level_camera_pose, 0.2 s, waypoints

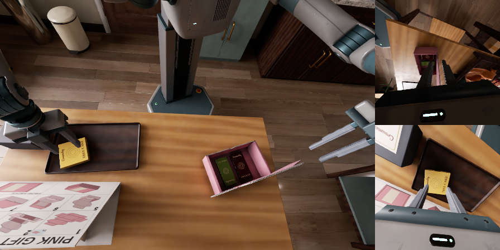R -359 602 188, 4 99 -9, 93 0 37, 58. L 448 449 148, -37 90 -21, 48 0 -88, 30. Base. Camera 1482, 10 90 44, 99 -11 0
R410650297504599491593500537058 L612612287463590479548500412030 B500500500

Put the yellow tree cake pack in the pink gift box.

R410651297504599491593500537098 L612612287463590479548499412030 B500501500
